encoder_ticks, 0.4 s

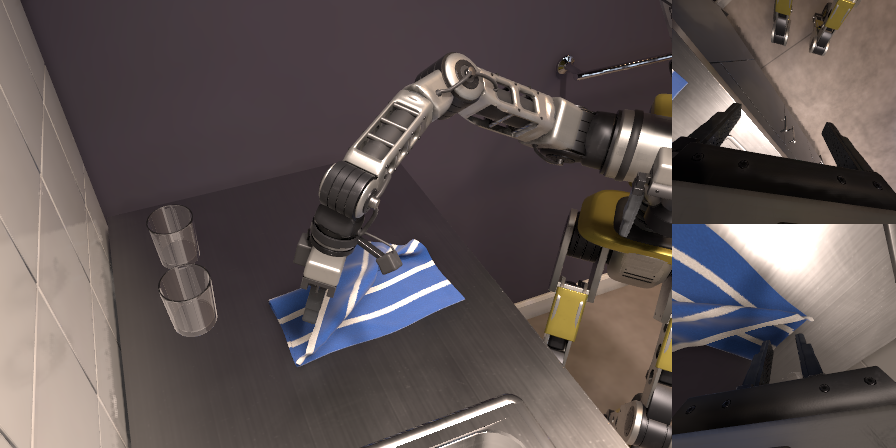R joints -46 139 24 56 -56 71 -107, 553 -501 988, 20 -19 -96, 96 23 15, 32. L joints 114 0 -68 81 112 -114 90, 337 -55 1102, 0 0 -100, 0 100 0, 110. Torso joints 305. Camera 1040 -223 1637, -68 -33 -66, -41 91 -3
1524,3626,2317,2688,1414,2860,828,32,3344,2052,1276,2969,3325,751,3074,110,305

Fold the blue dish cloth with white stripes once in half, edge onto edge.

1645,3564,2246,2795,1412,2883,1019,32,3344,2052,1276,2969,3325,751,3074,110,305
